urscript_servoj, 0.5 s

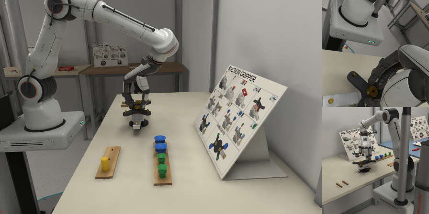R joints 10 22 94 -27 122 161, 486 -39 956, 0 0 -100, -82 58 0, 31, tips 20 40 176, 34 92 178, 9 93 178, -14 57 88, -31 58 79. Torso joints 455. Base. Camera 559 -977 1253, 3 95 -31, 100 -4 -2
servoj([0.1793, 0.3804, 1.6356, -0.4751, 2.1318, 2.8028])
rq_move(197)
set_thumb([0.020, 0.040, 0.176])
set_index([0.034, 0.092, 0.178])
set_middle([0.009, 0.093, 0.178])
set_ring([-0.014, 0.057, 0.088])
set_little([-0.031, 0.058, 0.079])
set_torso([0.455])
set_base([0.000, 0.000, 0.0000])

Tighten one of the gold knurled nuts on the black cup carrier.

servoj([-0.0467, 0.3489, 1.6804, -0.9188, 2.1477, 2.1349])
rq_move(196)
set_thumb([0.021, 0.040, 0.177])
set_index([0.033, 0.092, 0.178])
set_ring([-0.015, 0.057, 0.093])
set_little([-0.030, 0.056, 0.085])
